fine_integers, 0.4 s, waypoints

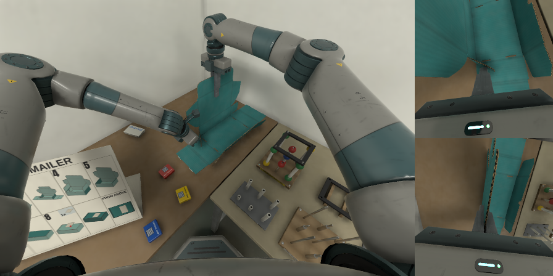R 746 -63 213, -3 -4 -100, -75 -65 5, 2. L 605 35 53, 43 -29 -86, -74 -66 -15, 0. Base. Head -2 50. Camera 132 -1 623, 64 -2 -77, -4 -100 0
74638,-6277,21273,28107,-12820,-178,247,60499,3481,5258,26678,-12591,8142,0,0,0,0,-355,8718

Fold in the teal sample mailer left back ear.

74705,-6377,20474,28146,-12902,-323,11,61721,-1394,5291,28717,-11990,7461,0,-3,-3,0,-353,8713
